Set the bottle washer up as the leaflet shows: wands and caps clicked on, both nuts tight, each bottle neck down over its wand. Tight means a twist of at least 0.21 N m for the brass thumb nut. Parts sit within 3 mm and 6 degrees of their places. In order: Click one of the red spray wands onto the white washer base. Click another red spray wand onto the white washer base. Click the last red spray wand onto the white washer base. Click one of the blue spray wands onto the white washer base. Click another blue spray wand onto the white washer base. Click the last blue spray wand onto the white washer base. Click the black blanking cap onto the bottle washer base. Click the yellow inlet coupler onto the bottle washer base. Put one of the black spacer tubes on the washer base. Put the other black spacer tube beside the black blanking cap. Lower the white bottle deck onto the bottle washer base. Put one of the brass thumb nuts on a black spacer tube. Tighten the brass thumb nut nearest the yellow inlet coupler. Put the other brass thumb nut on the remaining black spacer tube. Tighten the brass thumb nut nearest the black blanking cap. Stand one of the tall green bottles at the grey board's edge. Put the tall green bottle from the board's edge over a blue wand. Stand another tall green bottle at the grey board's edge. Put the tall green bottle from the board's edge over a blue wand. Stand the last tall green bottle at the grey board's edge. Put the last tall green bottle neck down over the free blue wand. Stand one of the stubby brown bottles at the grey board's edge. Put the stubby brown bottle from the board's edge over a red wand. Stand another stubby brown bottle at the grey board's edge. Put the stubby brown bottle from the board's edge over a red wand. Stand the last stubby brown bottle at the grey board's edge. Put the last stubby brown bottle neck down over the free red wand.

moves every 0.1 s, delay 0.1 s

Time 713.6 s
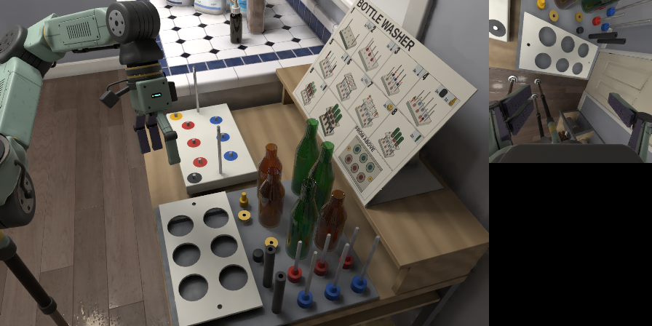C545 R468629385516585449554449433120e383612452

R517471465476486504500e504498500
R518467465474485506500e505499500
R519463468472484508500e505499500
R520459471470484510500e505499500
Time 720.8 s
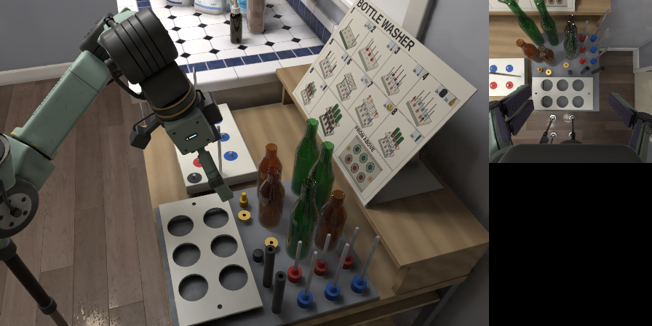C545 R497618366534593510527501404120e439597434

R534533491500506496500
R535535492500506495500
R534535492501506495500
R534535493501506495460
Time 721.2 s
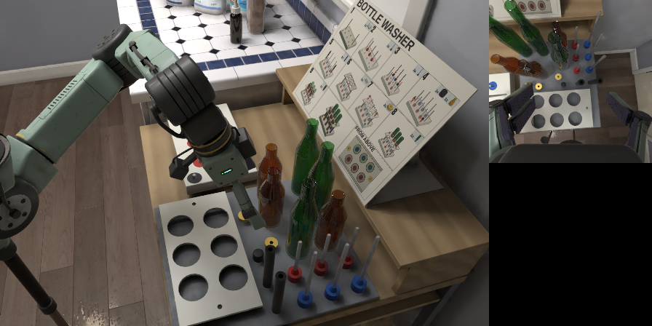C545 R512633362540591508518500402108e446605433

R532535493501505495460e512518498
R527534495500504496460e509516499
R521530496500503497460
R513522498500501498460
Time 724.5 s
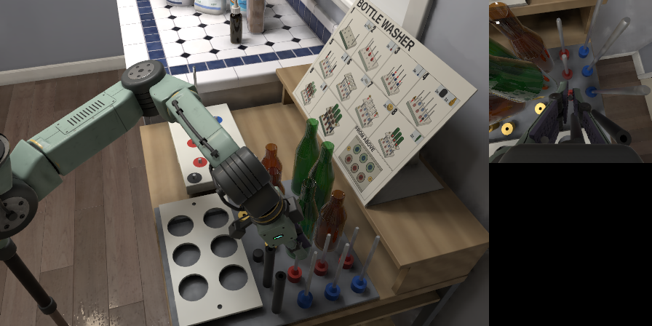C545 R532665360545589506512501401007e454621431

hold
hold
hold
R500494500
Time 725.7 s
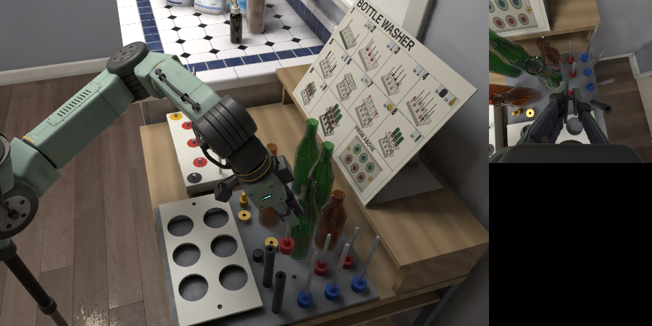C545 R522641368546589506511500401006e444611437

R452492540e451507532
R452498544501500501500e447513531
R455501546e445518528
R460501550500500502500e445522523
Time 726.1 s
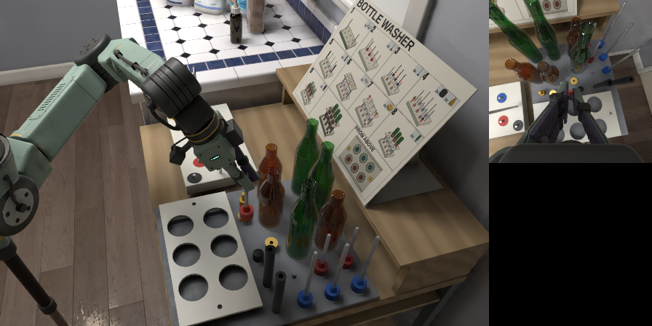C545 R501639386547588506511501401006e421616450

R465500554e444526519
R468500557e444527514
R470501557499499502500e447526509
R473500558e442511503
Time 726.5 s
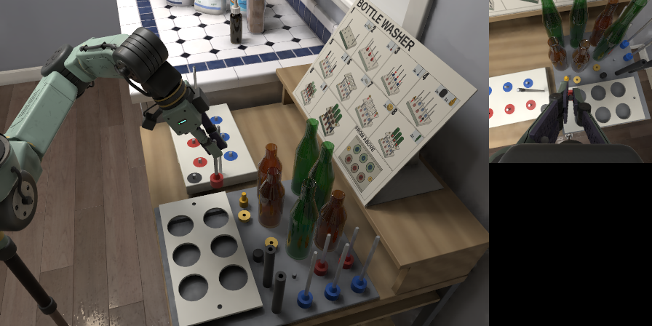C545 R485639413545589504511499401006e397628456

R476499559e443505499
R475498560e454511496
R474499559e462520496
R476500561e468519496
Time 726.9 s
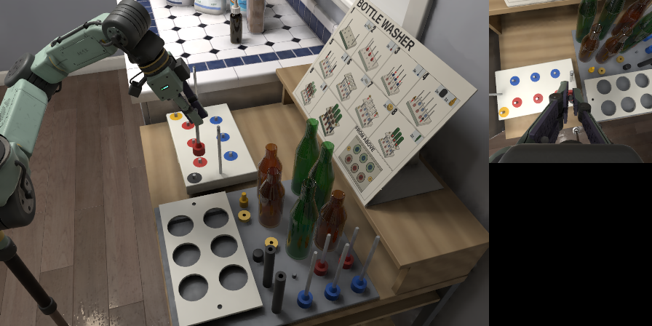C545 R474638439545589504511499401006e375633454

R479501561501500499500e473515494
R481504562e481515495
R484505562e486511496
R488511556501499500500e491509497
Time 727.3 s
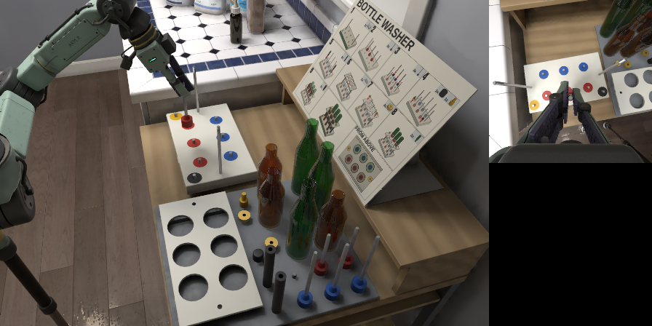C545 R466639463545589504511499401006e367639452

R490517548501499499500e493511497
R494523533
R497525517
R500521506
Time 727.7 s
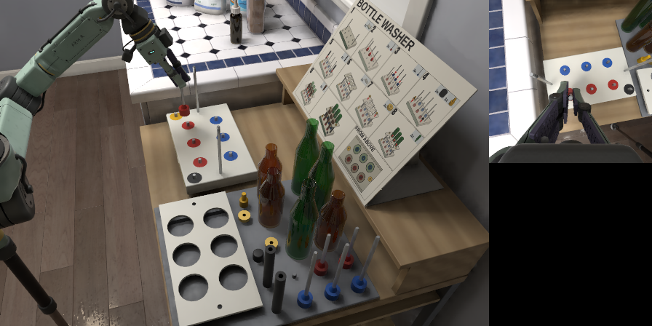C545 R462650479546589505511500401006e364646451

R502514501
R502507499
hold
hold
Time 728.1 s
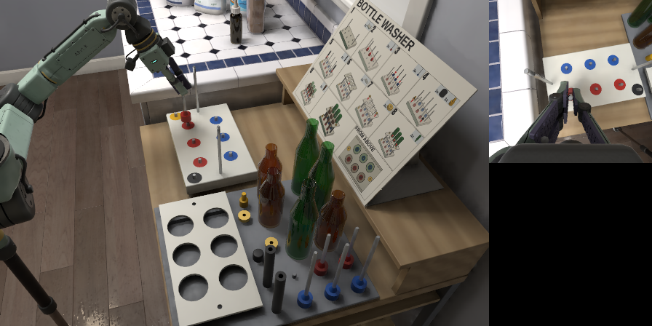C545 R463652478546589505511500401006e364649450

hold
R502500499
R504501498
R503502498
R501503498
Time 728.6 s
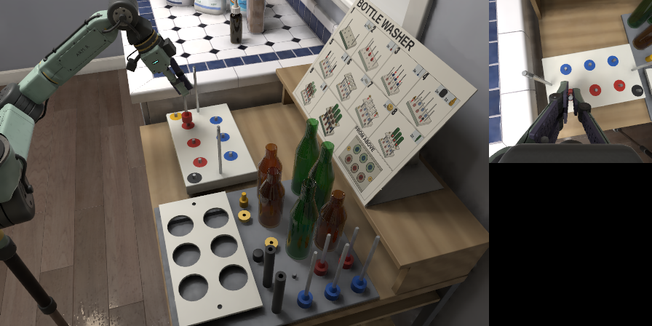C545 R464653478546589505511500401006e365649450

R500502499
hold
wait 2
R499500500500500499500
R499501500
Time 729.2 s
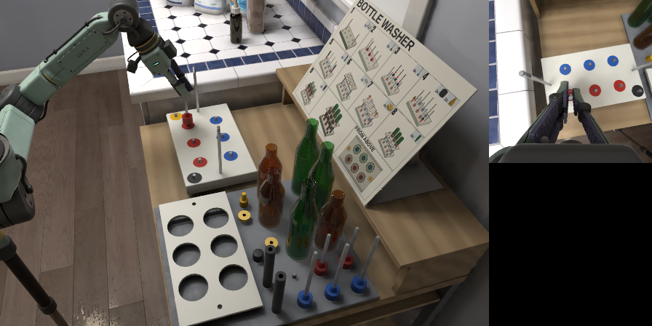C545 R464653478546588505511500401006e364650450

R499503500
R500505500
R500506499
R500506499
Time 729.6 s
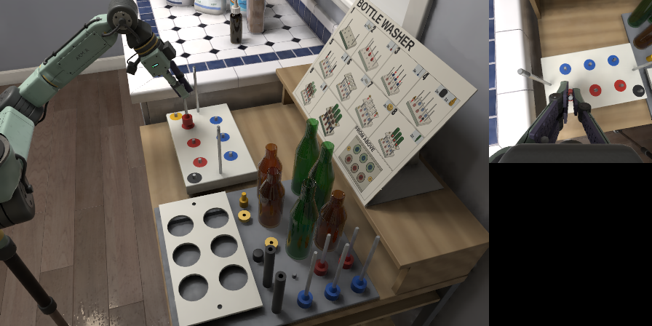C545 R464655478547588505512500401006e364651450

R500506500
R500506500
R500505500
R500504500
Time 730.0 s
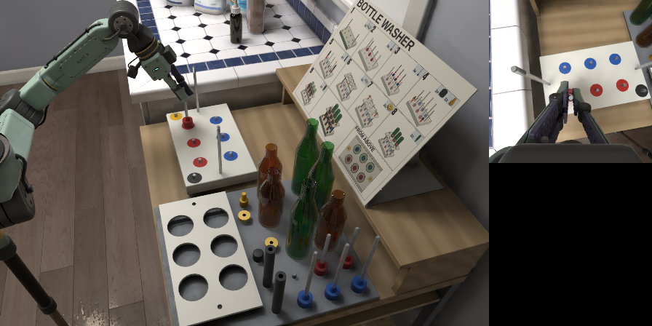C545 R464657478547588506512500401006e363653449

R500504500
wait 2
R500500500
hold
R500500500500500500500
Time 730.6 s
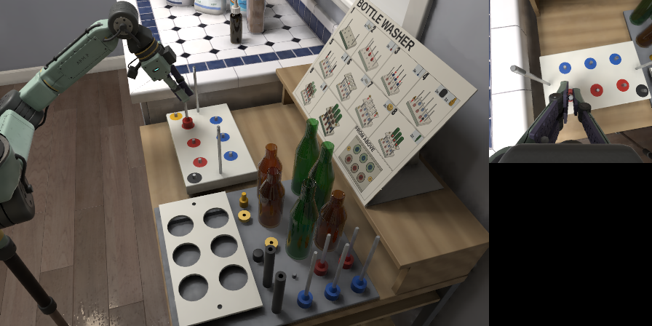C545 R464657478547588505511500401006e364653449

hold
hold
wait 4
R500500500500500500521
hold
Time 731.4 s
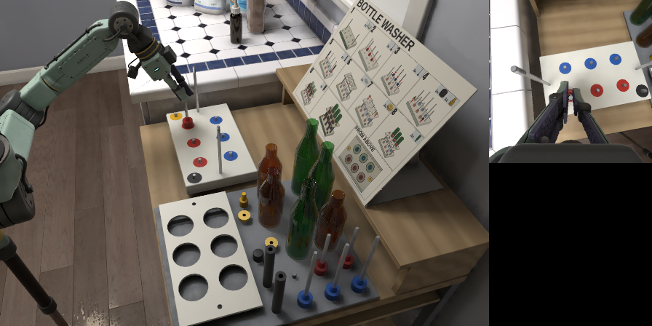C545 R464657478547588505511500401008e364653449

hold
hold
hold
hold
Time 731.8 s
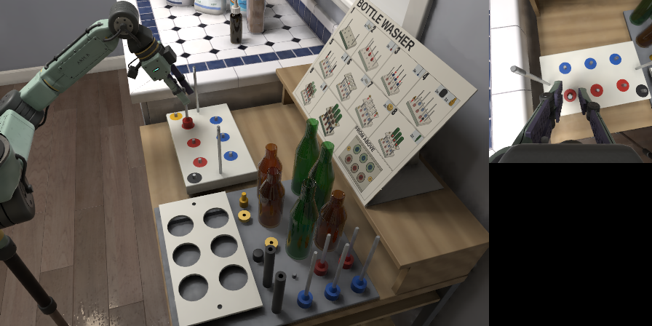C545 R464657478547588505511500401028e364653449

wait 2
R500493500
R500482500
R501467498500499500500
R505454495e512467508
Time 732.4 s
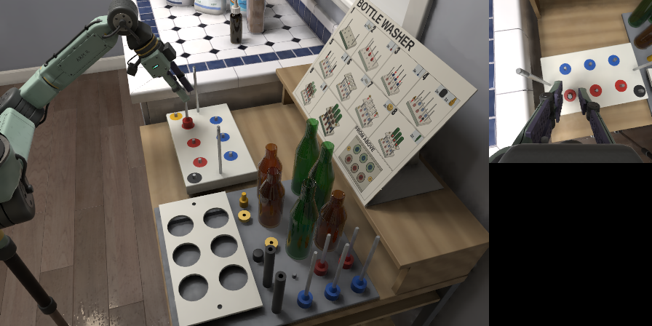C545 R464652478547588506512500401028e365648451

R511447487500499501500e514454508
R517445477500498501500e511442504
R524451468500496501500e517447502
R528464460499495501500e526461502
